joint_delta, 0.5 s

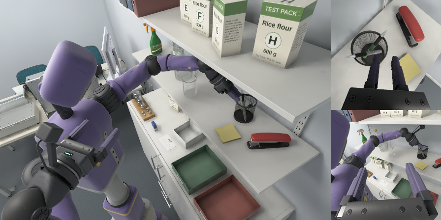R joints 66 37 6 125 -60 79 12, 216 -85 802, 8 99 -7, 100 -9 -4, 68. L joints 106 65 -101 74 -83 48 -1, 499 340 578, 72 -12 -68, -16 -99 1, 20. Torso joints 718. Camera 471 -294 1105, -30 66 -69, 95 30 -13

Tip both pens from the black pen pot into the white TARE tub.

R500500500499500500499500 L475455507424546528434500
